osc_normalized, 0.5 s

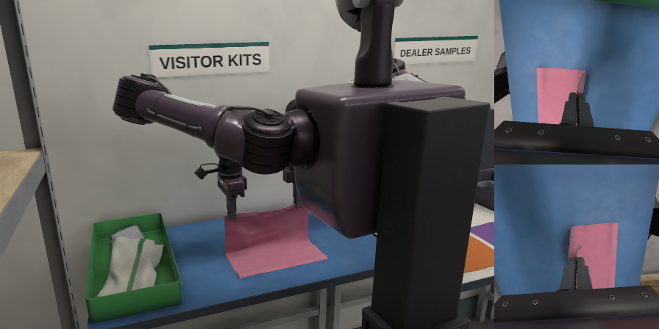R 409 -38 141, 0 0 -100, -100 4 0, 2. L 418 177 141, 0 0 -100, 100 -4 0, 2. Base. Camera -578 525 628, 88 -36 -30, -38 -92 -3

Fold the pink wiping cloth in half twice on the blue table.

[-0.154, -0.018, -0.134, -0.006, -0.080, 0.000, 0.93, -0.153, -0.022, -0.113, 0.002, -0.080, 0.000, 1.00, 0.000, 0.000, 0.000]
